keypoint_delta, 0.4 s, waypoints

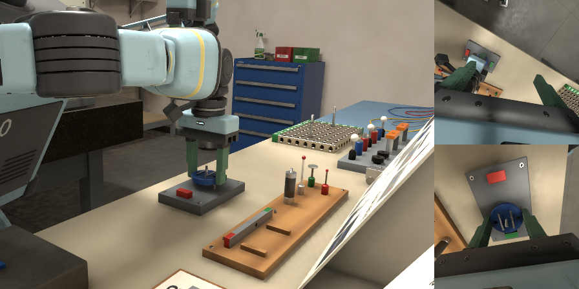R -12 265 751, 0 100 0, -83 0 56, 57. L -61 46 868, 0 100 0, 30 0 95, 110. Camera 310, 1 26 96, 100 -4 0

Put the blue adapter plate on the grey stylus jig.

R499506500492500506509500495
